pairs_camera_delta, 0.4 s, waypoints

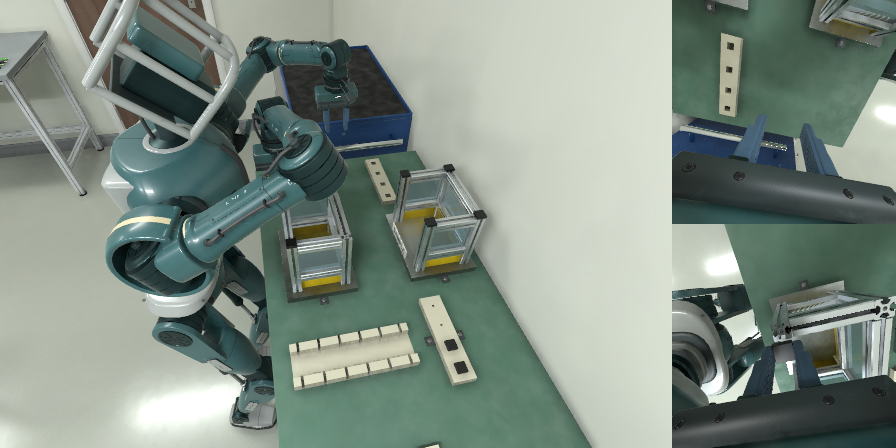R -138 -97 957, 0 69 73, 98 -14 13, 24. L 1 -286 1093, 1 67 74, -98 15 -13, 43. Base. Camera 857, 0 -69 -73

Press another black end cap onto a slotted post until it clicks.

R: position x=-1 y=-4 z=+8 grip=-24 | L: position x=+0 y=+0 z=+0 | base forward=+0 left=+0 turn_left=+0.0
